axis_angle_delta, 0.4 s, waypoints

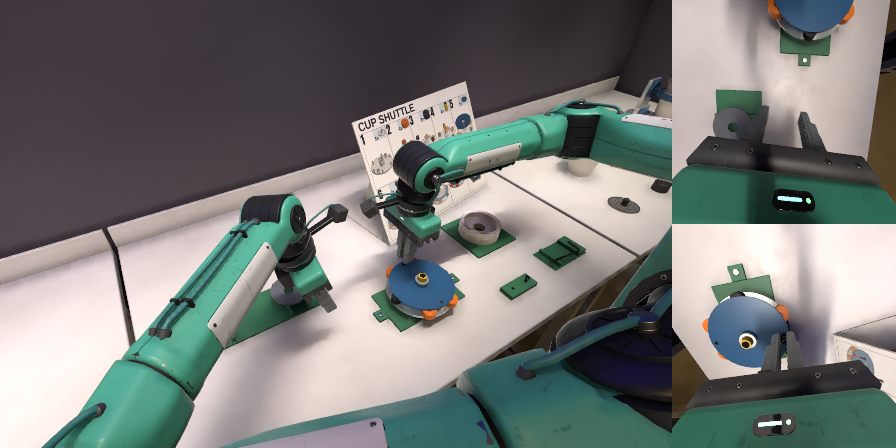R 495 100 936, 0 0 -100, 100 5 0, 9. L 471 299 947, -3 -35 -94, -100 9 0, 44. Base. Camera 80 485 1471, 68 -36 -64, -47 -88 0

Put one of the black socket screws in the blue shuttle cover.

right position: 0.0 0.0 -0.3; rotation: 0.63 -0.78 0.02 0.1; gripper: 0.7
left position: 0.0 0.0 0.0
base: 0.0 0.0 0.0
